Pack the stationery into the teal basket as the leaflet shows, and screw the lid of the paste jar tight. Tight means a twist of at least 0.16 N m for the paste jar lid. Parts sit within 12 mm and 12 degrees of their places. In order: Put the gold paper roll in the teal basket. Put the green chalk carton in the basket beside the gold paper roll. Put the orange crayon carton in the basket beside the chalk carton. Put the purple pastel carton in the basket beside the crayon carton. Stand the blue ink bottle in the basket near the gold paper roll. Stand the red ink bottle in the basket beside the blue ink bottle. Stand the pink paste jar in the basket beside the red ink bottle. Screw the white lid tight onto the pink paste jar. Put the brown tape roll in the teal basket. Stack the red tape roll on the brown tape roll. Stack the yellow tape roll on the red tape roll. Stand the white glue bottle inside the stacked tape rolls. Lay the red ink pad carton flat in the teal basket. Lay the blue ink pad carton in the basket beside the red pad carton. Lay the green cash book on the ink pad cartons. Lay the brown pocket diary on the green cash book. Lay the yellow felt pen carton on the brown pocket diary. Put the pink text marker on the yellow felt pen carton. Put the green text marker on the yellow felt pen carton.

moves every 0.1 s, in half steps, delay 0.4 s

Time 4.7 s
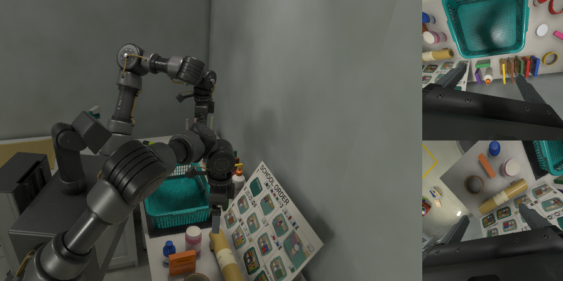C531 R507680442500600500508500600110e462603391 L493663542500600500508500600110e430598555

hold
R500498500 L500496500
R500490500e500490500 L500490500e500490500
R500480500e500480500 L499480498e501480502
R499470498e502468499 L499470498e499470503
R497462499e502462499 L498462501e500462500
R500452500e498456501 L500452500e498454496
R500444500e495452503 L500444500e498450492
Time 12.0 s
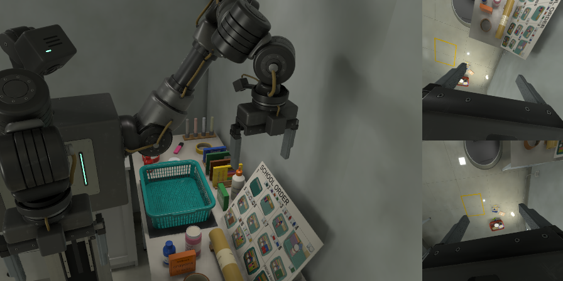C531 R441619345499600501593500538110e375541363 L525601403500600501593500538110e508536465

B432500500
B433500501
B436500501
B442500501
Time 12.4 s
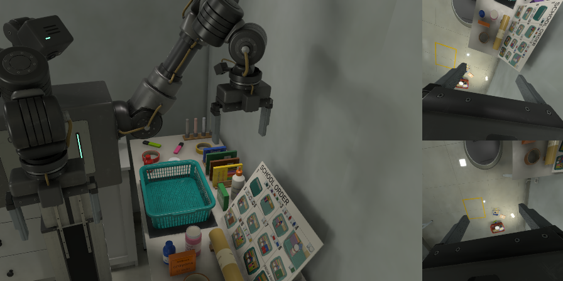C531 R431618369500600500593500538110e367541384 L515601427500600500592500538110e500536486

B450500500
B459500500
B471500500
B483500500
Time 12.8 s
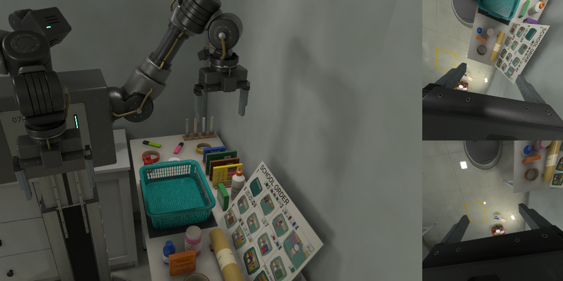C531 R421618395500600500593500538110e356541410 L504601453500600500592500538110e489536512

B495500501
B500500505
B501500512
B501500520
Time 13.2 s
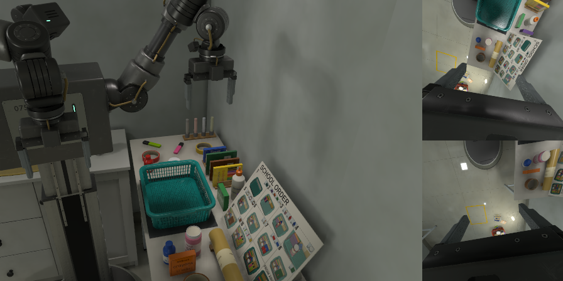C531 R415618410500600500593500538110e350541426 L498600468500600499592500538110e482536528

B501500527
R500496509 L499498512 B500500533
B499500539
R503500501 B500500546
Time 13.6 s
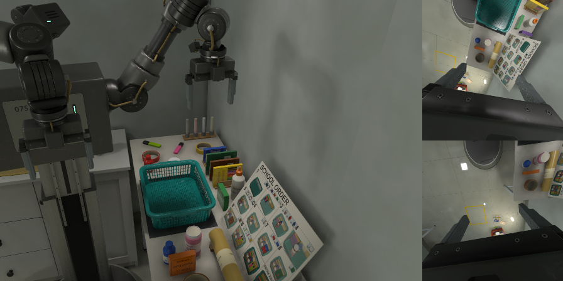C531 R417619409500600500592500540110e350541427 L500601469500600500592500540110e482536531

B500500552
B500500557
B500500562
B500500567
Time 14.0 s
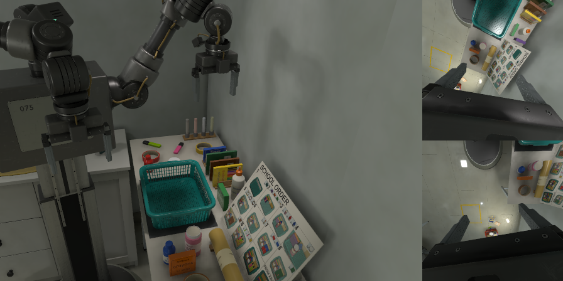C531 R425618416500600500588500548110e358541426 L502601482500600500588500548110e479536542

L498498505 B500500572
B500500576
B500500577
R500500500 B500500582
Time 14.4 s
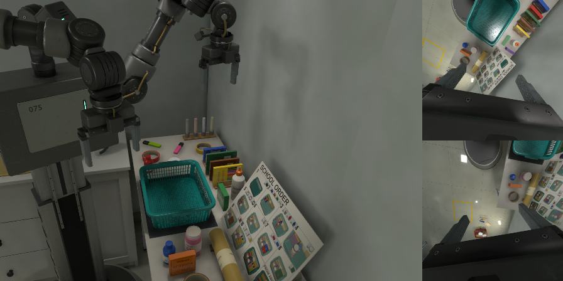C531 R443618428500600500578500563110e373541426 L506601508500600500578500563110e473536560

B500500584
B500500586
B500500588
B500500589
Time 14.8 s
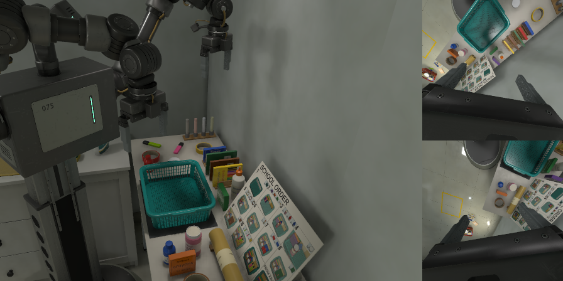C531 R459618448500600500562500579110e391541430 L503601540500600500562500579110e460536583

B500500589
B500500587
B500500587
B500500586
